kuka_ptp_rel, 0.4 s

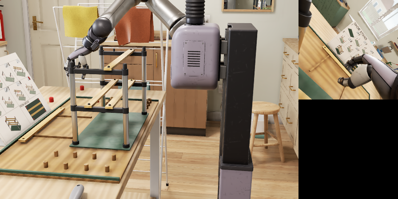R joints 136 24 52 118 -99 -56 94, 475 2 229, 0 1 -100, 100 0 0, 32, tips 12 17 105, 20 61 106, 6 62 105, -8 34 55. Torso joints 839. Base. Camera -17 1411 556, 15 -95 -27, -99 -16 0

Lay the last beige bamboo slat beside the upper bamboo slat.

PTP_REL {A1 -11.71, A2 -2.08, A3 -4.66, A4 -13.43, A5 -6.60, A6 7.47, A7 -3.82}
GRIP(32.0)
